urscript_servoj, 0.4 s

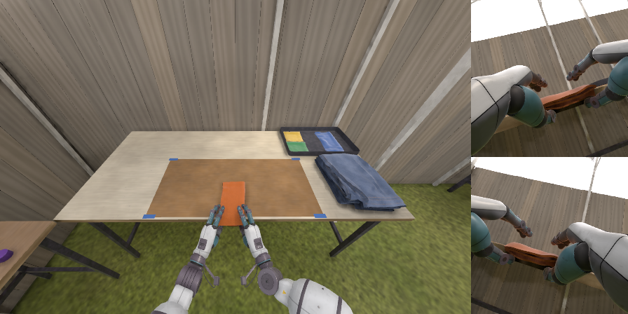R joints 6 36 -55 103 -101 -43 136, 478 -28 785, 76 39 -51, 56 0 83, 71, tips 22 50 152, 31 139 150, 6 143 153. L joints -17 10 -13 104 -4 18 20, 477 70 785, 76 -39 -52, -56 0 -83, 71, tips 22 -51 152, 31 -141 149, 6 -143 153. Torso joints 562. Base. Head 0 42. Camera 120 0 1549, 74 0 -67, 0 -100 0
servoj([0.0977, 0.6207, -0.9652, 1.7977, -1.7649, -0.7502, 2.3731]) # right
rq_move(104) # right
set_thumb([0.022, 0.050, 0.152]) # right
set_index([0.031, 0.139, 0.150]) # right
set_middle([0.006, 0.143, 0.153]) # right
servoj([-0.2896, 0.1785, -0.2345, 1.8147, -0.0720, 0.3063, 0.3503]) # left
rq_move(103) # left
set_thumb([0.022, -0.051, 0.152]) # left
set_index([0.031, -0.141, 0.149]) # left
set_middle([0.006, -0.143, 0.153]) # left
set_torso([0.562])
set_base([0.000, 0.000, 0.0000])
set_head([-0.0012, 0.7323])

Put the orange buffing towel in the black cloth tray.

servoj([0.0853, 0.6309, -0.9498, 1.8425, -1.7358, -0.7378, 2.3332]) # right
set_thumb([0.022, 0.050, 0.153]) # right
set_index([0.031, 0.141, 0.149]) # right
set_middle([0.005, 0.144, 0.153]) # right
servoj([-0.3032, 0.1841, -0.2334, 1.8613, -0.0704, 0.2753, 0.3506]) # left
set_middle([0.006, -0.143, 0.152]) # left
set_head([-0.0012, 0.7308])
